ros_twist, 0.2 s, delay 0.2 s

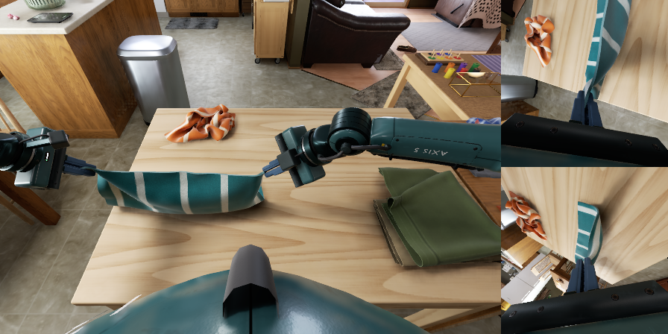R 471 -44 1007, 28 56 -78, -76 -37 -54, 3. L 470 371 1009, 46 -26 -85, -88 0 -47, 3. Base. Head 0 48. Camera 108 0 1421, 67 0 -74, 0 -100 0

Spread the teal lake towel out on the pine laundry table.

right_twist: {linear: {x: -0.102, y: -0.004, z: -0.092}, angular: {x: -0.08, y: -0.05, z: 0.10}}
right_gripper: {position: 0.000}
left_twist: {linear: {x: -0.108, y: -0.003, z: -0.094}, angular: {x: 0.00, y: 0.00, z: 0.00}}
left_gripper: {position: 0.000}
cmd_vel: {linear: {x: 0.000, y: 0.000}, angular: {z: 0.00}}
head: {pan: 0.00, tilt: 0.00}
